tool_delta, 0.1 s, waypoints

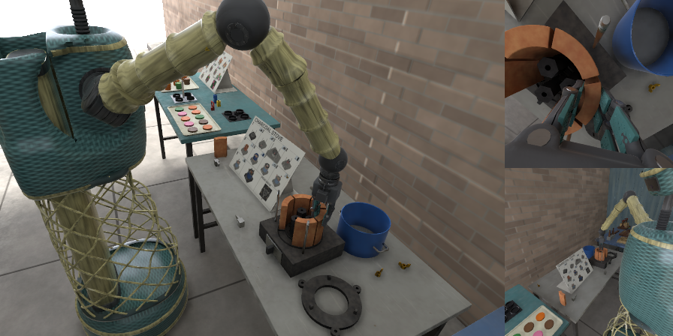R 262 710 813, 0 100 0, 84 0 -54, 27. Base. Camera 892, 2 54 84, 100 -3 0

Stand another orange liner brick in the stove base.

R500499501500500499514 B500500500
